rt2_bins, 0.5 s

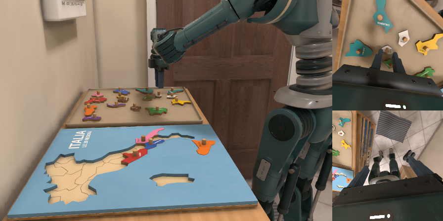R 332 -120 386, 0 0 -100, 0 -100 0, 110. L 529 243 60, 0 0 -100, -97 23 0, 27. Base. Camera -531 973 375, 77 -55 -32, -59 -81 0

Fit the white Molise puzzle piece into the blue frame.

0 128 128 128 128 128 128 0 128 128 121 128 128 128 192 128 128 128
